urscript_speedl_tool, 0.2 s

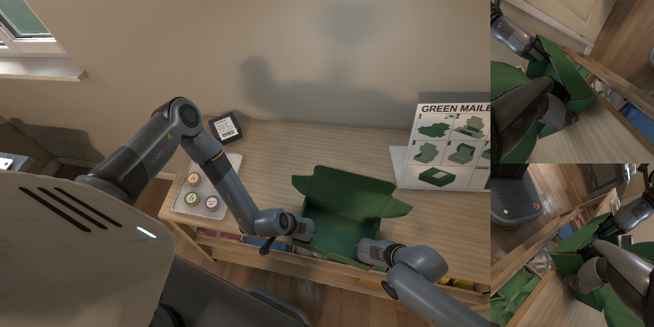R 266 837 214, 35 86 37, -93 25 28, 3, tips 19 40 122, 25 61 122, 6 58 123, -14 43 57. L 50 838 300, -8 86 50, -93 -25 27, 6, tips 16 -39 123, 25 -62 123, 6 -61 123, -14 -43 56. Base. Camera 1649, -12 82 56, 99 15 0

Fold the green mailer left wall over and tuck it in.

speedl(in_tool([0.000, 0.000, 0.000, 0.00, 0.00, 0.00]), a=5) # right
rq_move(255) # right
set_thumb([0.000, 0.000, 0.000]) # right
set_index([0.000, 0.000, 0.000]) # right
set_middle([0.000, 0.000, 0.000]) # right
set_ring([0.000, 0.000, 0.000]) # right
speedl(in_tool([0.000, 0.000, 0.000, 0.00, 0.00, 0.00]), a=5) # left
rq_move(255) # left
set_thumb([-0.010, 0.021, 0.007]) # left
set_index([0.000, -0.010, 0.006]) # left
set_middle([0.000, -0.007, 0.000]) # left
set_ring([0.000, 0.000, 0.000]) # left
set_base([0.000, 0.000, 0.00])
